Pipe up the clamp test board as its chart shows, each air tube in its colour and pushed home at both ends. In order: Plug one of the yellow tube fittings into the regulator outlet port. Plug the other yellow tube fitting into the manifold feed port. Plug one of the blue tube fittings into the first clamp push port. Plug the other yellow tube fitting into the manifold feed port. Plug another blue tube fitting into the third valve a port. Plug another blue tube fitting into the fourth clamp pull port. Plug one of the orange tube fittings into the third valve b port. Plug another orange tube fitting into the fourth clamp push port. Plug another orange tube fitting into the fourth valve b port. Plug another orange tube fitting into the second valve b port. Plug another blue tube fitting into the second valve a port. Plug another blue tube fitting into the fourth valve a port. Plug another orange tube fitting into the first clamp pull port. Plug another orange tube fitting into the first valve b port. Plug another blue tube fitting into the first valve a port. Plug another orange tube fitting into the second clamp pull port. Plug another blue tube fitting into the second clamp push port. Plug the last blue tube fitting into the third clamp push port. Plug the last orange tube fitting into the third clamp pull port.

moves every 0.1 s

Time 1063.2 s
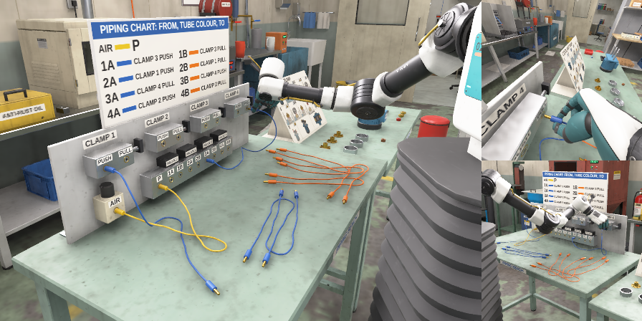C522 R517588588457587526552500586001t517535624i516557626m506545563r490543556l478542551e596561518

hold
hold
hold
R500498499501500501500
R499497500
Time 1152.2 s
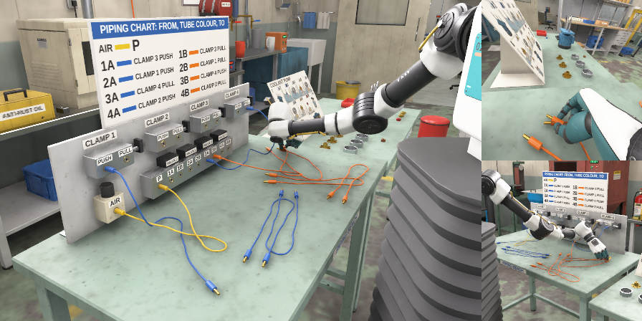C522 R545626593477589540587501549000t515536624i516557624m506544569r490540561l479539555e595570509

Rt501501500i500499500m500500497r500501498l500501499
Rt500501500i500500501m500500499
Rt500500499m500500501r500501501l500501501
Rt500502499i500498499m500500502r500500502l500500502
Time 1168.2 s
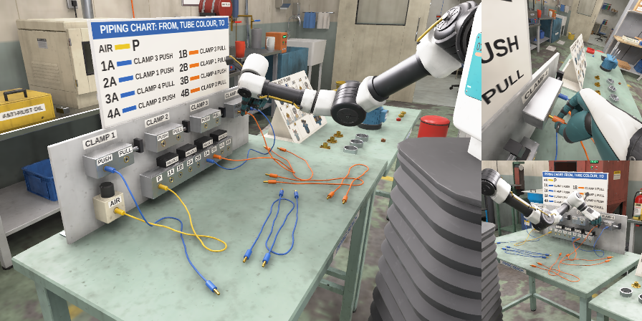C522 R505588576464591519550501587000t515539623i516558625m507545563r490543556l479542551e579563507

R497498500501501500500
R497498501500501500500
hold
hold
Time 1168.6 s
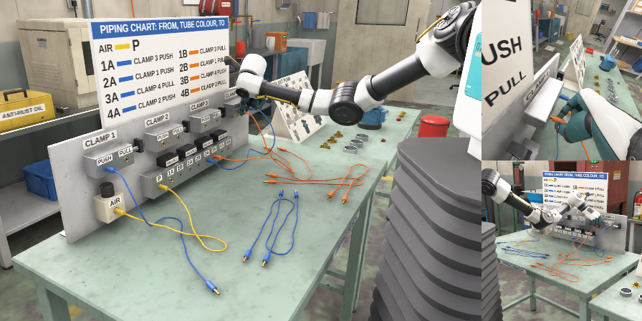C522 R505588577465592520551501586000t514539623i516558625m507545563r490543556l479542551e577562506

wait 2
R501498499
R502498498
R503498498
hold
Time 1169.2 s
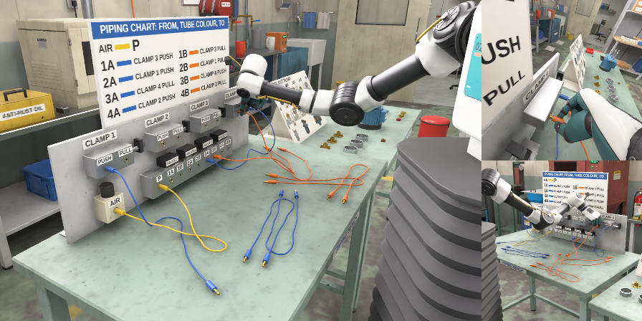C522 R505588577465591520551501586000t515538623i516557625m507545563r490543556l479542551e578563506

hold
R502497499500501500500
hold
Rt501507498i501493498
Rt500501500i500501500
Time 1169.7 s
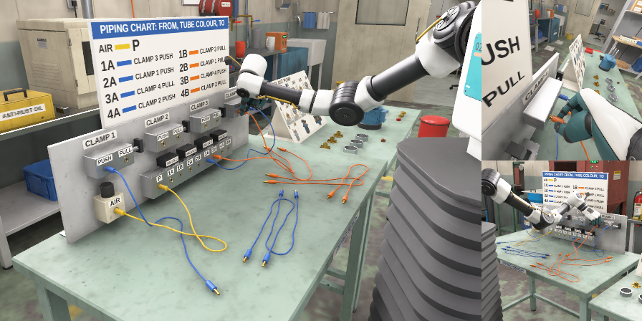C522 R505588577465591520551501586000t515538623i516557625m507545563r490543556l479542551e578563506

Rt500498500i500502500
Rt500496500i499504500
hold
hold
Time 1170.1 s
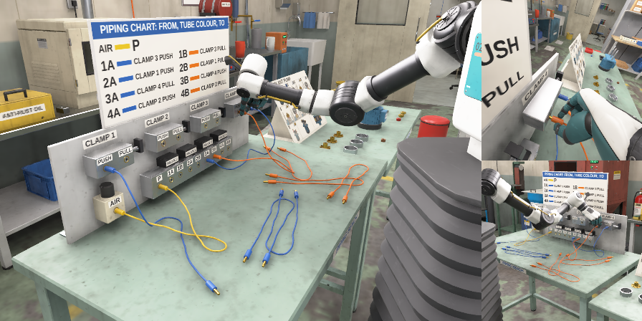C522 R505588577465591520551501586003t515535624i516561625m507545563r490543556l479542551e578563506

Rt500497500i500501500m500499504r500498503l500499501
Rt500497500i500502500r500497504l500498505
Rt500497500m500499508r500498507
Rm500500505
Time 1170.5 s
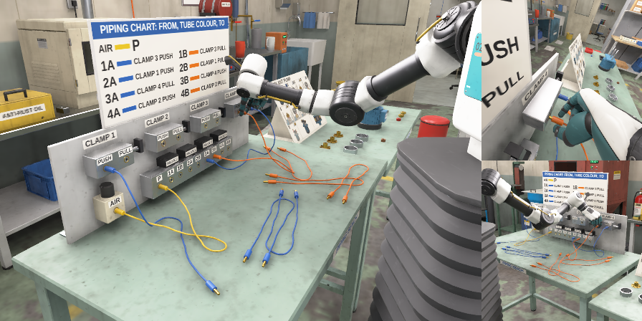C522 R505588577465591520551501586007t515531624i515564625m507544567r490540561l478540555e578563506

R503498497501501501500m500500504r500500504l500500502
R506498494502504502500t500499500m500500502l500500502
R509497493502506503500m499500502r500500502
R509497493502507503500t500499501m499500502r500500502l500500502
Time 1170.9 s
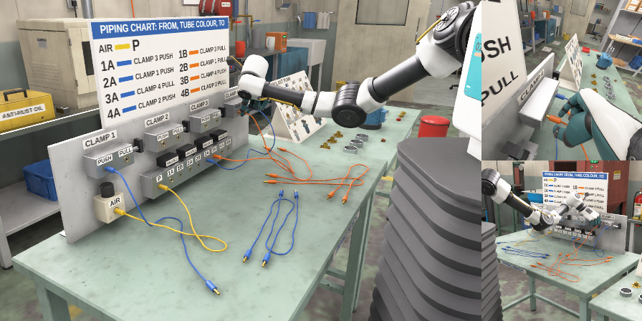C522 R507587575464590523555501583009t515530624i515564625m507544572r490540565l478539558e580564506

R508497494502506503500m500500502
R506498495502505502500m500500502l501500501
R504498496501503501500l501500501
hold
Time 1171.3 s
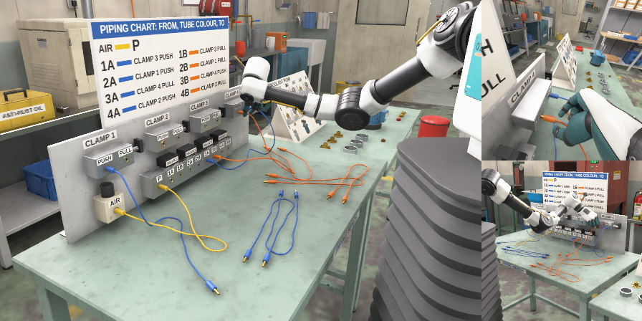C522 R509587574463589528561500579009t515529625i516564625m506544574r490540566l479539559e582566506

hold
hold
R500498500t500506500i500497501
R500498501
Rt500506500i500495500
